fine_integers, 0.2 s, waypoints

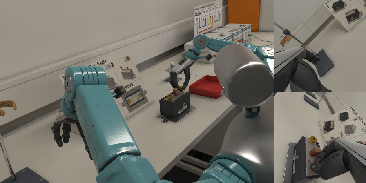R 567 -281 114, 0 0 -100, 59 81 0, 5, tips 27 41 122, 23 59 124, 6 62 125. L 428 399 232, 0 0 -100, -100 0 0, 96, tips 15 12 123, 21 -106 124, 4 -106 125. Base. Camera -86 704 603, 64 -67 -39, -75 -65 -10
56714,-28144,11397,-9764,-29833,-25,519,2717,4060,12156,2326,5912,12385,632,6245,12478,42818,39892,23209,-22212,22210,-18,9600,1512,1197,12310,2122,-10566,12424,412,-10619,12530,0,0,0

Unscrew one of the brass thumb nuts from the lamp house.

57089,-28624,11897,-9773,-29841,-36,0,1697,4409,12050,2302,5736,12296,618,5683,12236,42887,39775,23195,-22212,22209,3,9600,1511,1193,12311,2123,-10561,12426,412,-10614,12531,3,0,0
